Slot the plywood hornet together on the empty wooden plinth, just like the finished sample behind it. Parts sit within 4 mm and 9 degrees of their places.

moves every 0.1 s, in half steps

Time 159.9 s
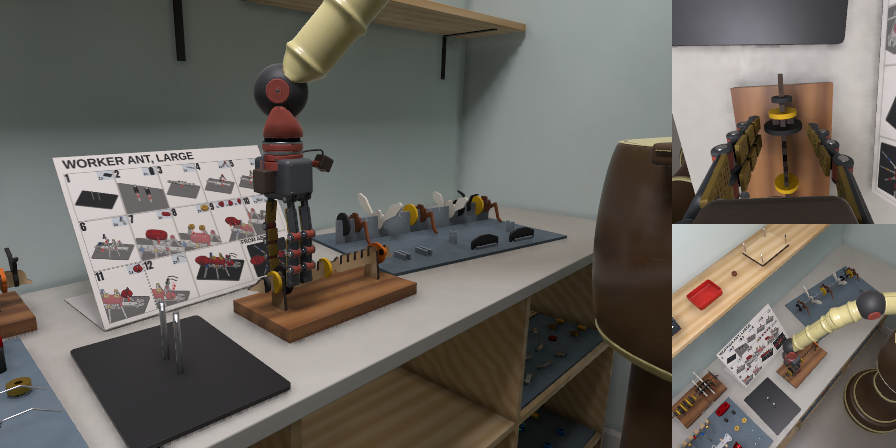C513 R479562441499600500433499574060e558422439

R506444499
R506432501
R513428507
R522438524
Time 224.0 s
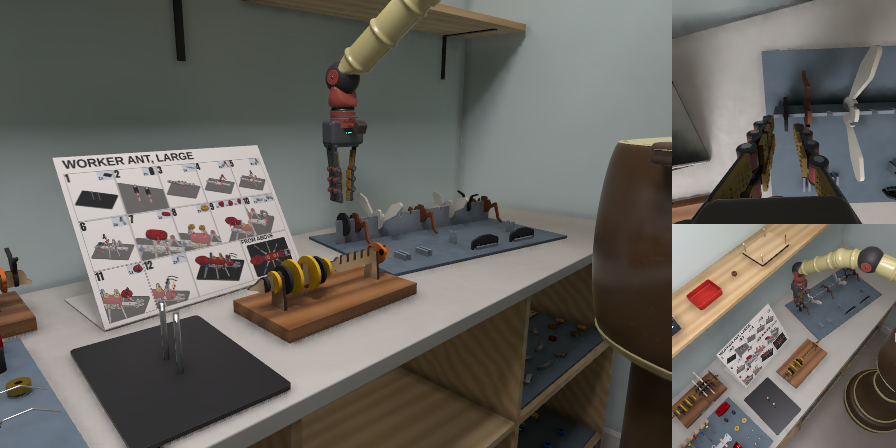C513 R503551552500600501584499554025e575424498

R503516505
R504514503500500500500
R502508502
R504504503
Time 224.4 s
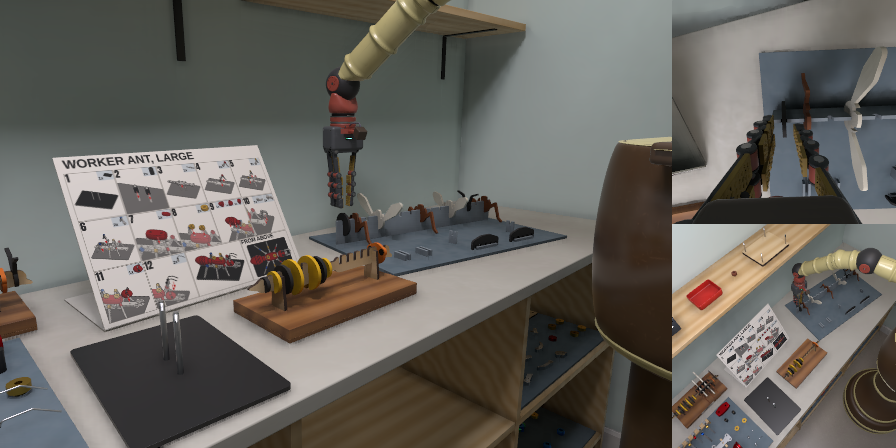C513 R503554553500600501584499554025e574427499

R504502501
R504500501
hold
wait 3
R503498496
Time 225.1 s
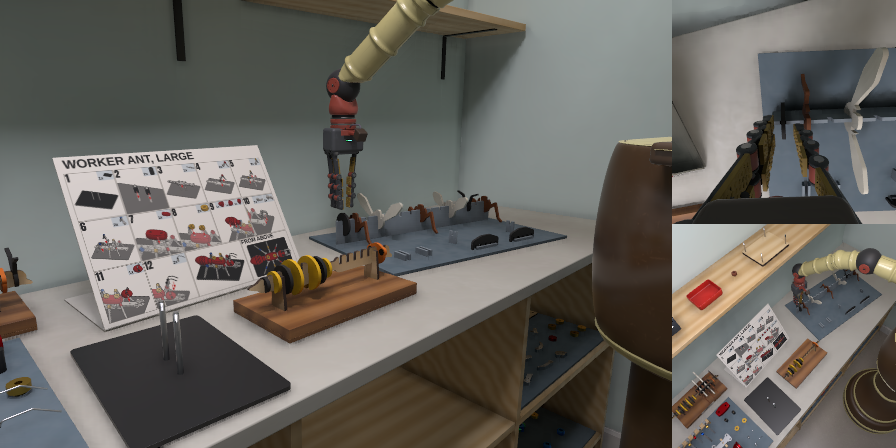C513 R503555553500600501584499554025e574428499

R503502496
R503506496
R502508498
R502508498
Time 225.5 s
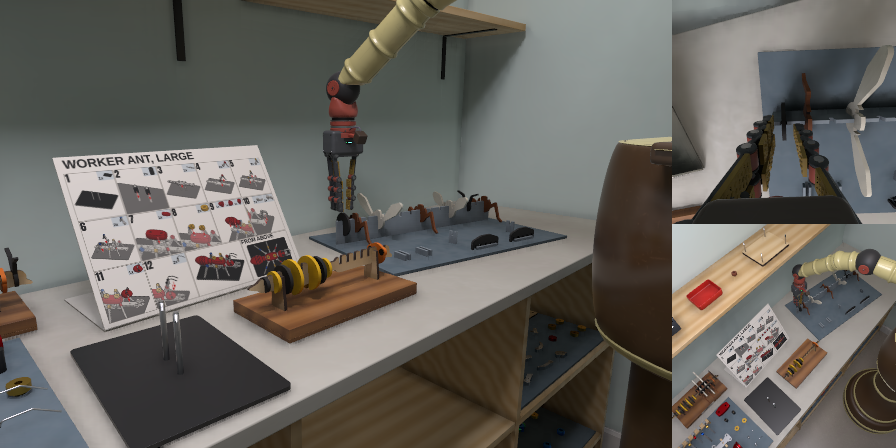C513 R503557553500600501584499554025e574429499

R502508498
R503508496
R503508496
R503506496
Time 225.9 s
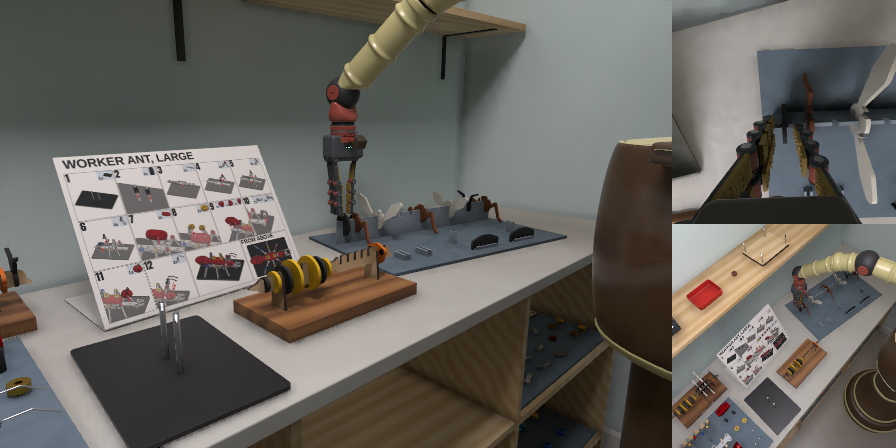C513 R503559552500600501584499554025e573430499

R502504498
R502502498
R502500498
hold
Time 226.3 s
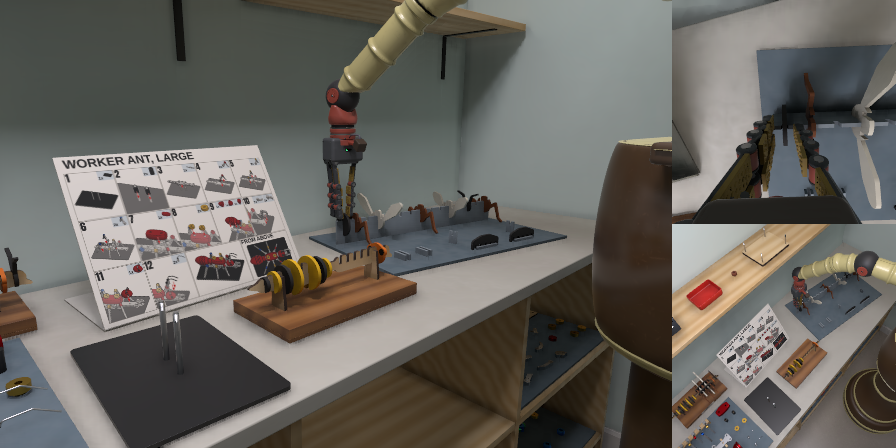C513 R503561552500600501584499554025e573431500

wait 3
R504496499500500500475
Re500522500
hold
hold
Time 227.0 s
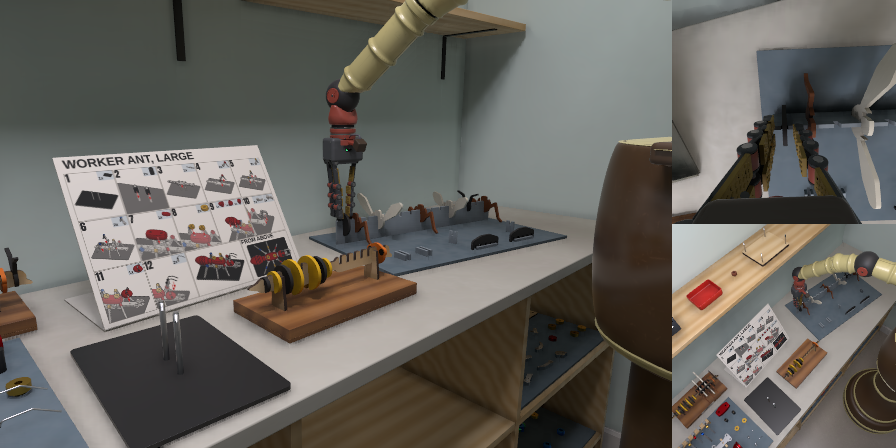C513 R503561552500600501584499554021e573432499

hold
hold
hold
hold
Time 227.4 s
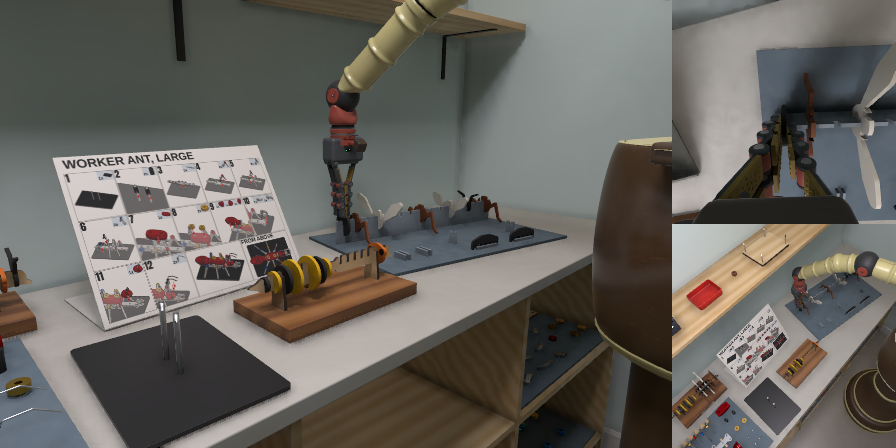C513 R503561552500600501584499554005e573432499

hold
hold
hold
hold
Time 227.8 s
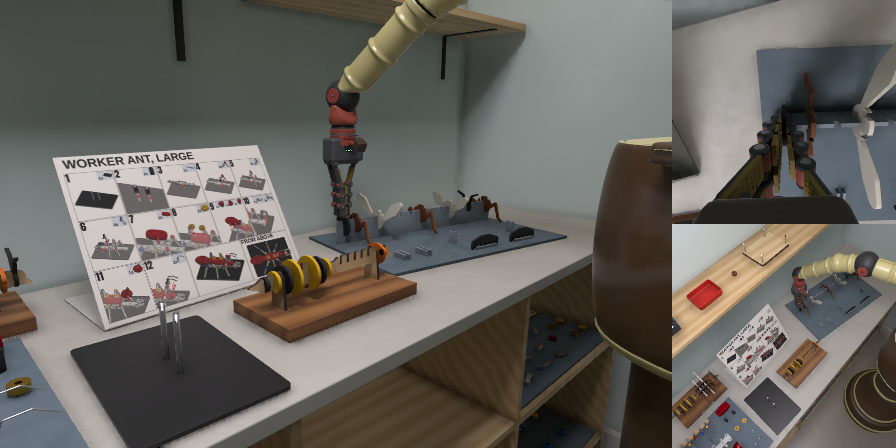C513 R503561552500600501584499554005e573432499

R502488498
R503476496
R503464496
R502456498
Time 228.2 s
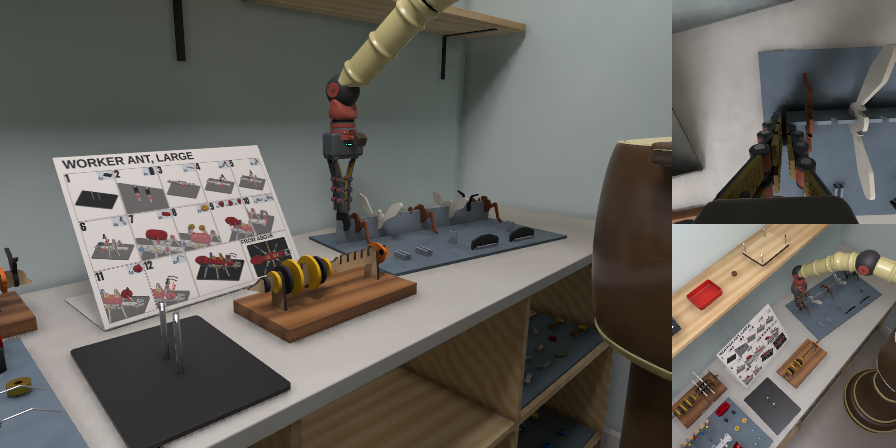C513 R503557552500600501584499554005e574429499

R502450498
R504448499
R506448491
R506450481
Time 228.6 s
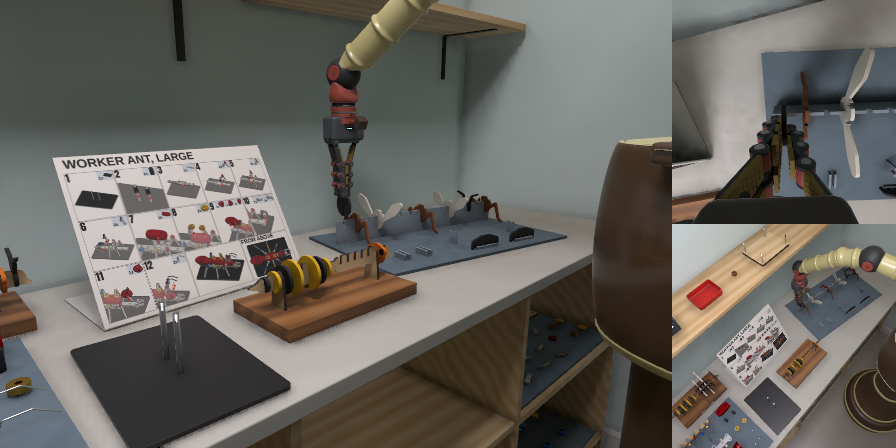C513 R503547551500600501584500554005e576423497

R503454454
R505462428
R505472407
R503480399
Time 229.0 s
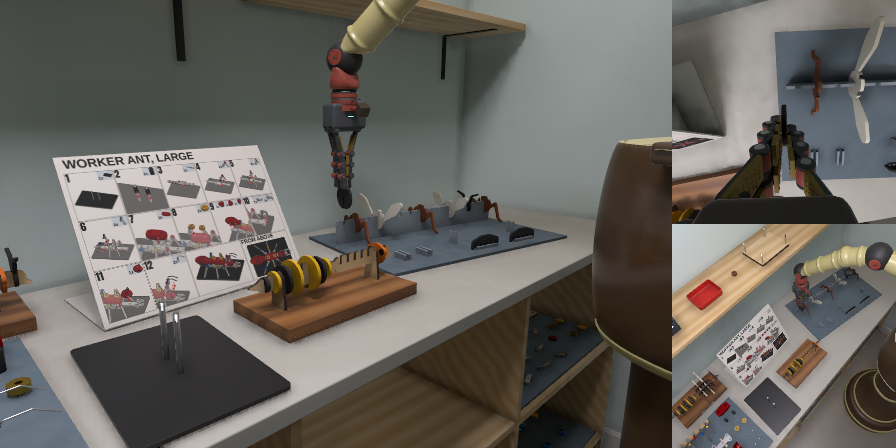C513 R504540536500600502584499554005e577412489

R499486396
R494490399
R492492401498498500500
R492496401498496500500
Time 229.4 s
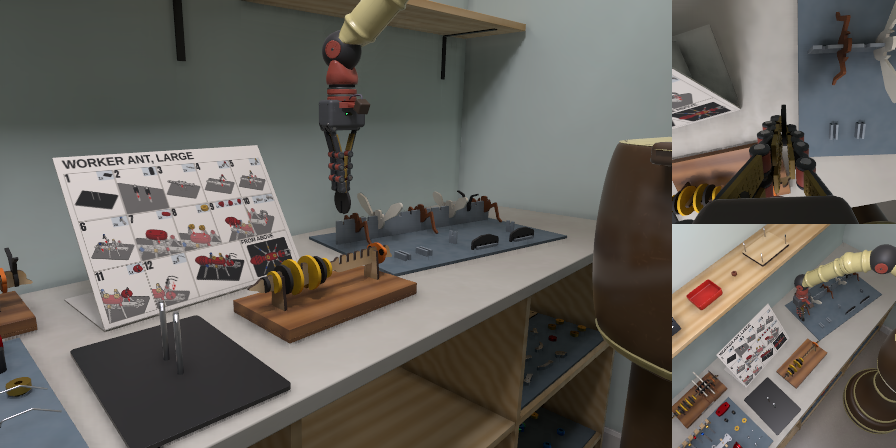C513 R502539515500600501584499555005e577406478

R489492398500494500500
R485488397500494500500
R482488399498494500500
R482490401498492500500
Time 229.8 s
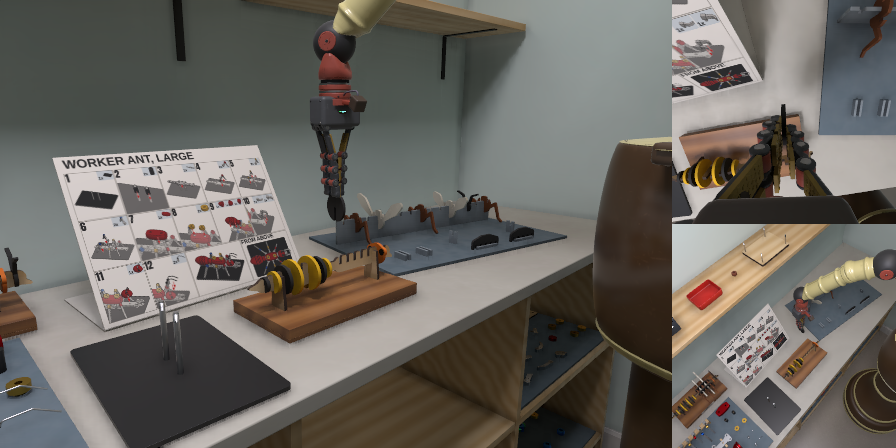C513 R498538494501600502581499558005e576402467

R477494404498492502500
R474496401498494502500
R476496400498494500500
R478490400500492500500
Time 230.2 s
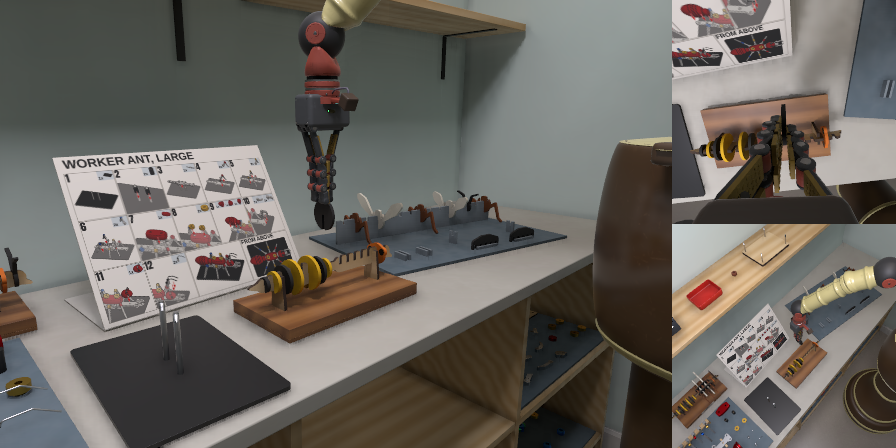C513 R493538474501600501578499562005e573402457

R478490398500492500500
R478490398498492502500
R478494402498492502500
R478498410498494500500
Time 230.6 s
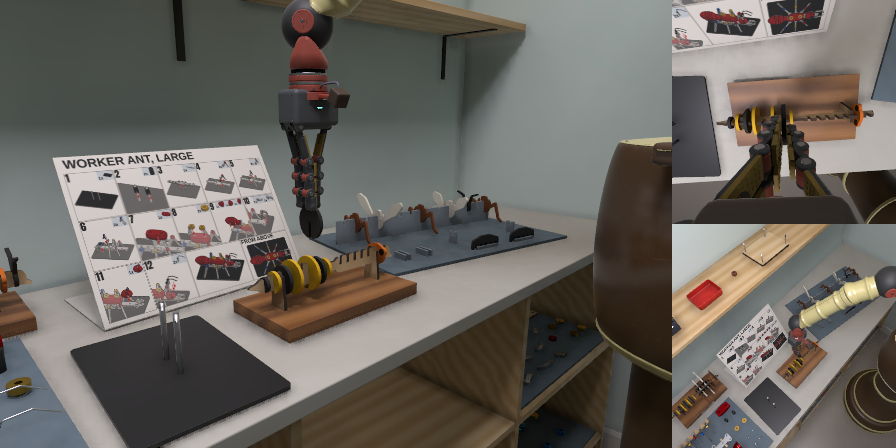C513 R488537453500600501574499567005e571402447

R484504434500496500500
R491508462
R495512483498498502500
R498514489
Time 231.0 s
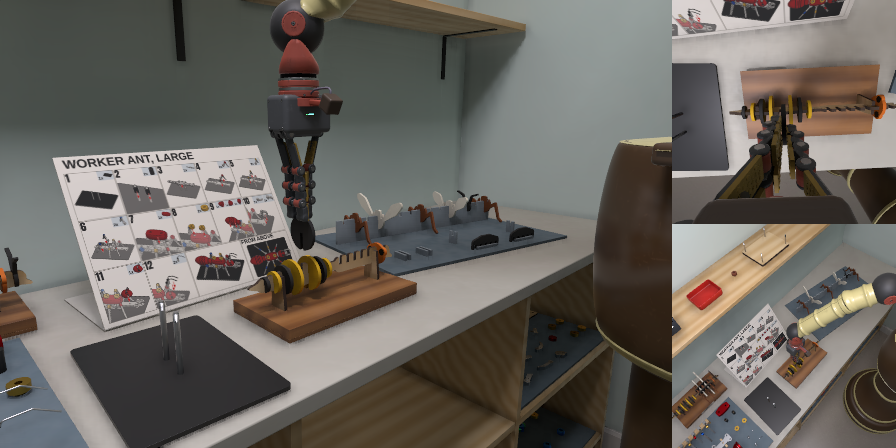C513 R485540446500600501573499568005e568404442

R500516492
R499516494
R501514496
R500510498
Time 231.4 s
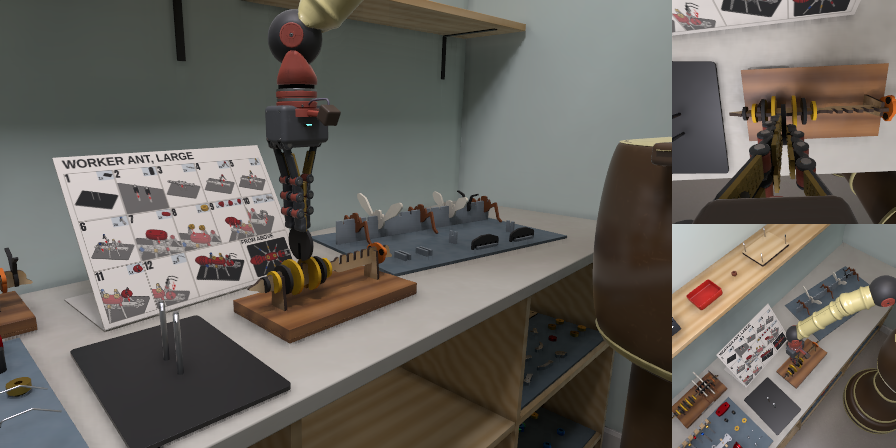C513 R484544445500600501573499568005e567407442

R500506500
R502502500
R502500500
hold
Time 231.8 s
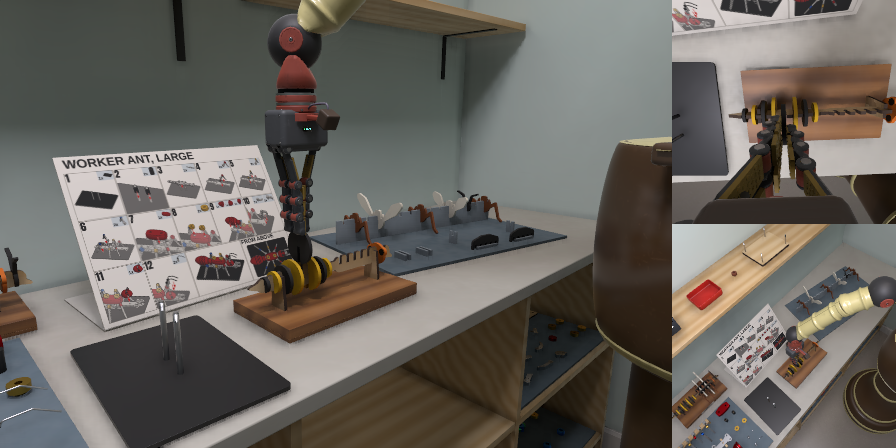C513 R484545445500600501573499568005e566408442

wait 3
R504498501
R502500500502498500500
R502500500
R502500500
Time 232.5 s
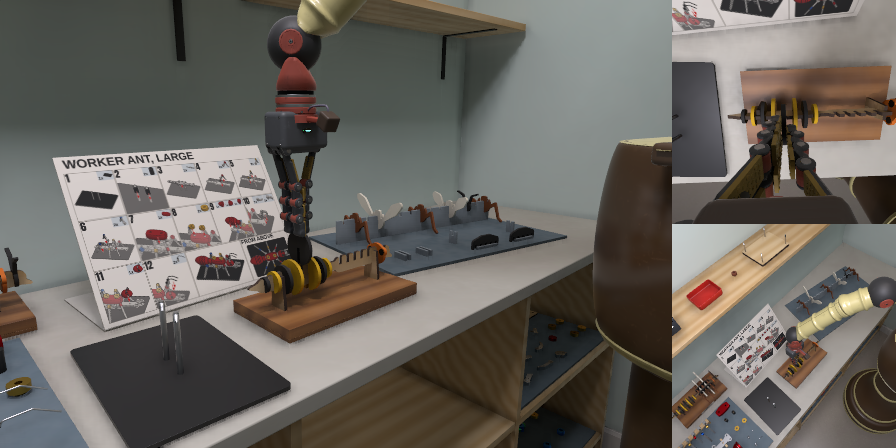C513 R484545445500600502573499569005e566409442

R502502500
R502506500
R502506500
R504506501
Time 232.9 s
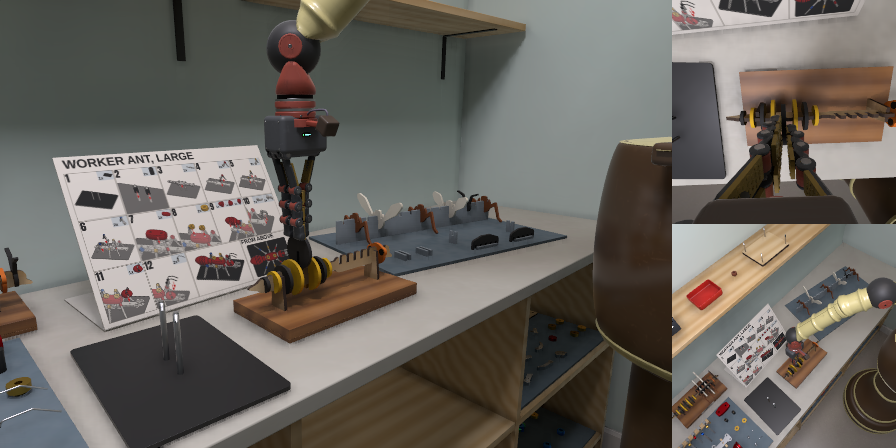C513 R484547446500600502573499569005e565410442

R504504499
R504504499
R504504499
R504506499
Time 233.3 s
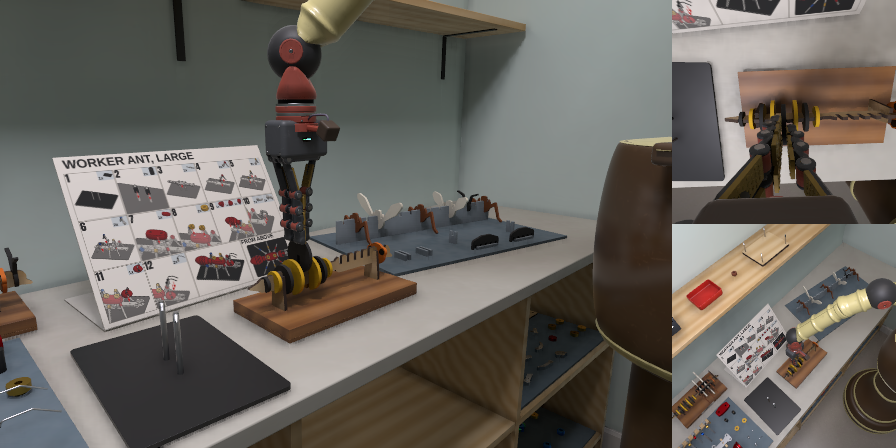C513 R484549446500600502573499569005e564411442

R502506498
R502506498
R502504500
R504506499
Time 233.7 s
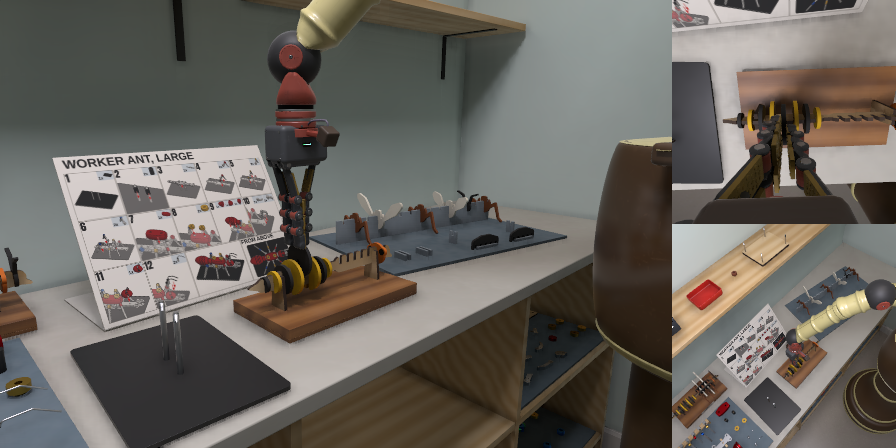C513 R484551446500600502573499569005e564412442

R504506499
R505506497
R502506498
R502506498
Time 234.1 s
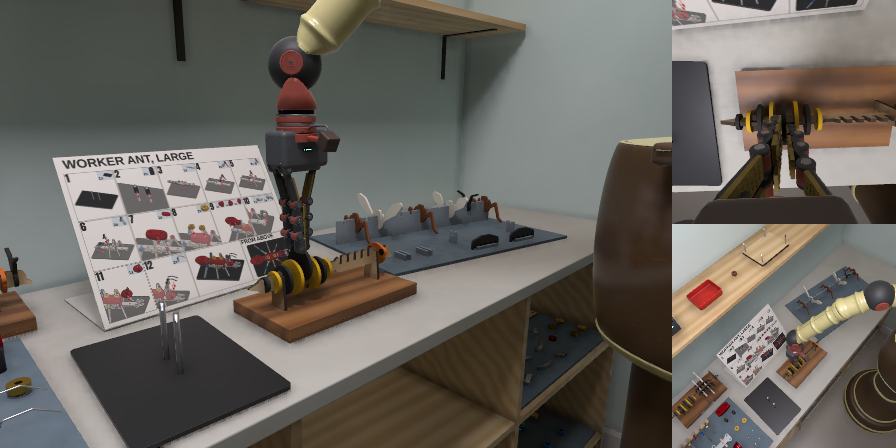C513 R484553445500600502573499569005e563413442

R502506500
R502504500
R502506498
R502504498
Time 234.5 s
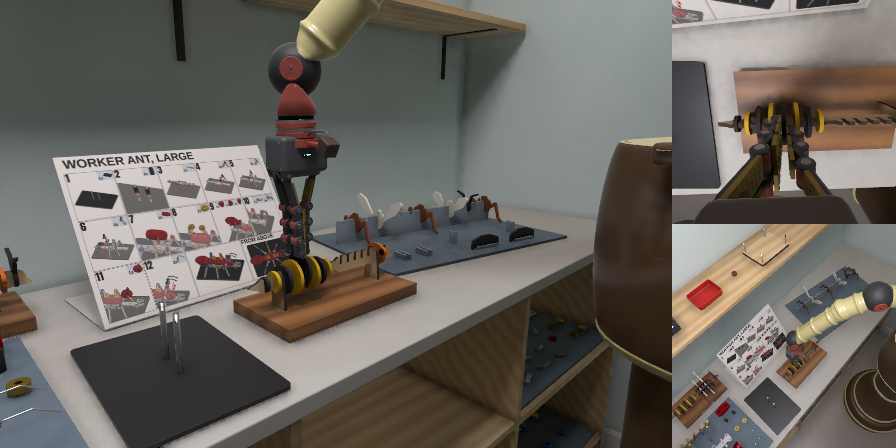C513 R484555446500600502573499569005e562414442

hold
hold
hold
R504496499500500500514
R502496498500500500508
